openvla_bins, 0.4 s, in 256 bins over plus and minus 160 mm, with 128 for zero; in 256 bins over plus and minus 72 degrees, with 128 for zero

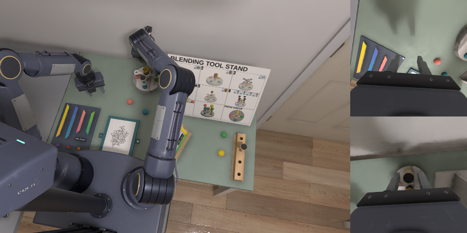R -130 -271 1179, 3 13 99, 99 16 -5, 47. L -363 -113 1132, 0 37 93, 96 -26 10, 48. Base. Camera 1105, 0 -37 -93

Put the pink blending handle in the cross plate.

128 122 112 128 128 128 110 128 128 128 128 128 128 110 128 128 128
